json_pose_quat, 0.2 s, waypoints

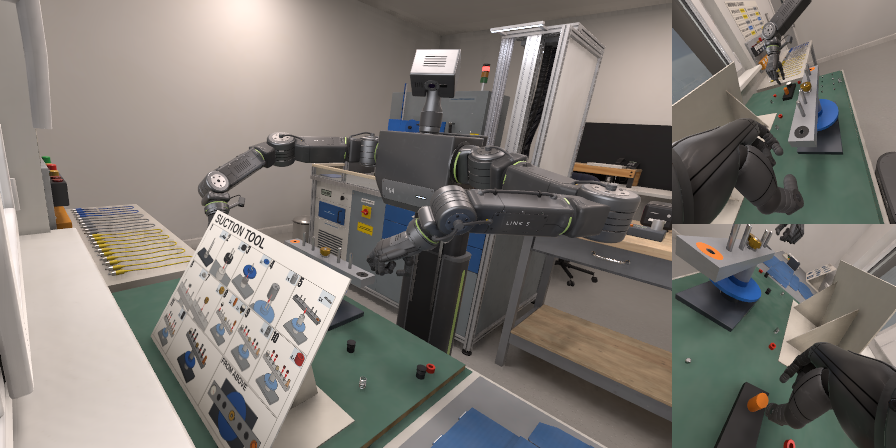R 601 -215 910, -1 0 -100, 22 98 0, 18, tips 12 18 104, 13 61 105, 5 37 63, -9 33 56, -18 33 50. L 440 210 982, -21 -15 -96, -57 82 0, 17, tips 14 -19 90, 14 -60 92, 5 -37 62, -8 -34 55, -18 -33 50. Base. Camera 992 625 1273, -66 -70 -27, -74 66 8
{"right": {"position": [0.601, -0.215, 0.910], "rotation": [0.005, -0.109, -0.994, 0.000], "gripper": 0.018, "thumb": [0.012, 0.018, 0.104], "index": [0.013, 0.061, 0.105], "middle": [0.005, 0.037, 0.063], "ring": [-0.009, 0.033, 0.056], "little": [-0.018, 0.033, 0.050]}, "left": {"position": [0.440, 0.210, 0.982], "rotation": [0.126, 0.298, -0.945, 0.042], "gripper": 0.017, "thumb": [0.014, -0.019, 0.090], "index": [0.014, -0.060, 0.092], "middle": [0.005, -0.037, 0.062], "ring": [-0.008, -0.034, 0.055], "little": [-0.018, -0.033, 0.050]}, "base": [0.000, 0.000, 0.000]}

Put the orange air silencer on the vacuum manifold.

{"right": {"position": [0.602, -0.213, 0.904], "rotation": [0.002, -0.110, -0.994, 0.003], "index": [0.013, 0.060, 0.105], "middle": [0.006, 0.037, 0.062], "little": [-0.017, 0.033, 0.050]}, "left": {"position": [0.440, 0.211, 0.982], "gripper": 0.016, "thumb": [0.013, -0.019, 0.091]}, "base": [0.000, 0.000, -0.001]}
